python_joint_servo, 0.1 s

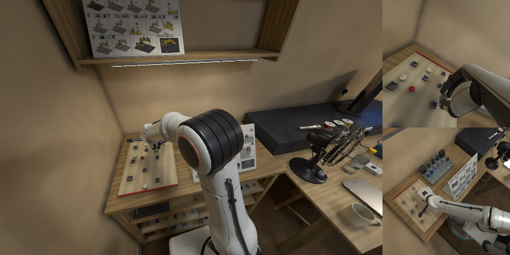R joints -23 16 111 -54 29 64, 657 198 912, 4 3 -100, 99 -16 3, 14, tips 21 50 176, 34 85 178, 8 85 178, -14 61 80, -31 59 73. Torso joints 465. Base. Camera 25 134 1545, 77 -21 -61, -27 -96 0
arm.servo_j([-0.397, 0.286, 1.929, -0.942, 0.507, 1.109])
arm.gripper.move(0.014)
arm.move_thumb(0.021, 0.050, 0.176)
arm.move_index(0.034, 0.085, 0.178)
arm.move_middle(0.008, 0.085, 0.178)
arm.move_ring(-0.014, 0.061, 0.080)
arm.move_little(-0.031, 0.059, 0.073)
torso.move(0.465)
base.move(0.000, 0.000, 0.000)

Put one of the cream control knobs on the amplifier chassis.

arm.servo_j([-0.410, 0.312, 1.883, -1.015, 0.638, 1.213])
arm.gripper.move(0.000)
arm.move_thumb(0.024, 0.079, 0.165)
arm.move_index(0.031, 0.071, 0.173)
arm.move_middle(0.008, 0.070, 0.171)
arm.move_ring(-0.014, 0.061, 0.079)
